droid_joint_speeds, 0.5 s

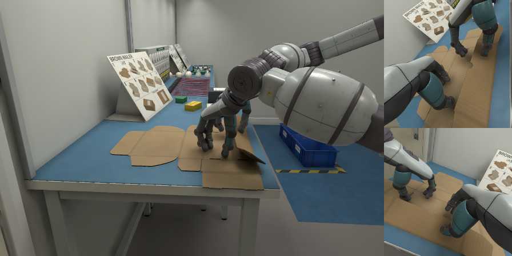R joints 85 36 -73 99 33 -62 72, 796 -30 44, 6 24 -97, 100 -2 6, 46, tips 22 22 154, 30 89 155, 6 88 155. L joints 69 24 -35 81 52 -70 -17, 844 106 23, 0 0 -100, -71 70 0, 47, tips 19 -26 153, 29 -94 154, 6 -92 154. Torso joints 451. Base. Camera 870 829 332, 6 -94 -32, -100 -7 0

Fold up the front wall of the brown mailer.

[-0.05, -0.01, 0.00, 0.00, -0.18, 0.07, 0.07, 0.95, 0.001, 0.010, -0.006, 0.000, 0.000, 0.000, 0.000, -0.002, 0.000, 0.00, 0.00, 0.00, 0.00, 0.00, 0.00, 0.00, 0.61, 0.000, -0.001, 0.001, 0.000, 0.000, 0.000, 0.000, 0.000, 0.000, 0.000, 0.000, 0.000, 0.000]
